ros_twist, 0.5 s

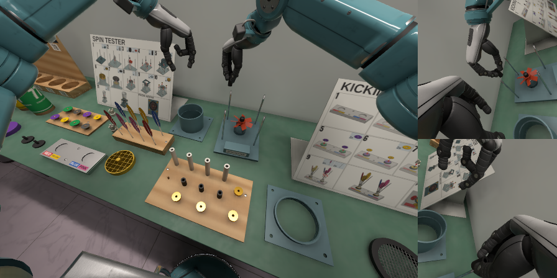R 670 39 213, -1 0 -100, 78 62 0, 6, tips 16 35 124, 21 56 125, 4 55 126. L 635 190 253, 0 0 -100, -59 80 0, 22, tips 15 -21 125, 15 -73 126, 7 -44 74. Base. Head 12 49. Camera 214 16 425, 64 13 -76, 21 -98 0

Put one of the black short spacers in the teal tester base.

right_twist: {linear: {x: 0.032, y: -0.009, z: -0.035}, angular: {x: 0.00, y: 0.00, z: -0.02}}
right_gripper: {position: 0.000}
right_thumb: {thumb_x: 0.000, thumb_y: 0.000, thumb_z: 0.000}
right_index: {index_x: 0.000, index_y: 0.000, index_z: 0.000}
right_middle: {middle_x: 0.000, middle_y: 0.000, middle_z: 0.000}
left_twist: {linear: {x: 0.000, y: 0.000, z: 0.000}, angular: {x: 0.00, y: 0.00, z: 0.00}}
left_gripper: {position: 0.022}
left_thumb: {thumb_x: 0.000, thumb_y: 0.000, thumb_z: 0.000}
left_index: {index_x: 0.000, index_y: 0.000, index_z: 0.000}
left_middle: {middle_x: 0.000, middle_y: 0.000, middle_z: 0.000}
cmd_vel: {linear: {x: 0.000, y: 0.000}, angular: {z: 0.000}}
head: {pan: 0.00, tilt: 0.00}
